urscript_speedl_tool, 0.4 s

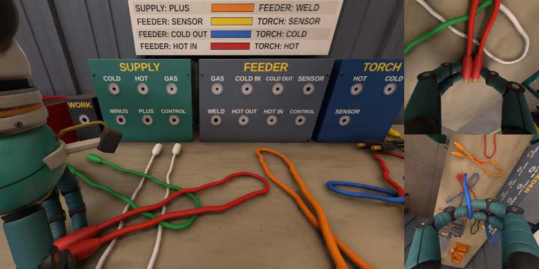R 283 -195 201, 1 100 -1, -43 1 90, 3, tips 0 -13 130, 12 7 132, -12 8 132. L -161 188 115, 0 100 1, 56 1 -83, 31, tips 0 24 145, 12 -23 146, -12 -24 146. Base. Head 0 23. Camera 211, 0 39 92, 100 0 0

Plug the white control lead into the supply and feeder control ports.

speedl(in_tool([0.000, 0.000, 0.000, 0.00, 0.00, 0.00]), a=5) # right
rq_move(255) # right
set_thumb([0.000, 0.000, 0.000]) # right
set_index([0.000, 0.000, 0.000]) # right
set_middle([0.000, 0.000, 0.000]) # right
speedl(in_tool([0.000, 0.000, 0.000, 0.00, 0.00, 0.00]), a=5) # left
rq_move(223) # left
set_thumb([0.000, 0.000, 0.000]) # left
set_index([0.000, 0.000, 0.000]) # left
set_middle([0.000, 0.000, 0.000]) # left
set_base([0.000, 0.000, 0.000])
set_head([0.00, 0.00])
